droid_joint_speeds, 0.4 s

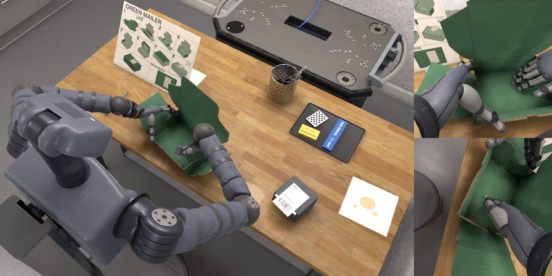R joints 51 22 -72 90 55 -78 -7, 468 -44 785, -14 -39 -91, 33 85 -41, 29, tips 56 104 74, 27 142 100, 4 154 101, -18 145 98, -40 121 88. L joints 44 58 -76 105 43 -26 72, 505 166 808, -4 -56 -83, -100 1 5, 96, tips 27 32 113, 22 -130 107, 2 -131 108, -12 -130 104, -31 -125 83. Torso joints 707. Base. Camera -102 -491 2063, 45 32 -83, 59 -81 0

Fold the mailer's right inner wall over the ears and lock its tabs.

[0.00, 0.00, 0.00, 0.00, 0.00, 0.00, 0.00, 0.85, 0.000, 0.000, 0.000, 0.000, 0.000, 0.000, 0.000, 0.000, 0.000, 0.000, 0.000, 0.000, 0.001, 0.000, 0.000, 0.03, -0.03, -0.01, -0.04, 0.05, 0.00, -0.04, 0.00, 0.002, -0.003, 0.001, 0.000, 0.000, 0.000, 0.000, 0.000, 0.000, 0.000, 0.000, 0.000, 0.000, 0.000, 0.000, 0.000, 0.000, 0.000, 0.000]
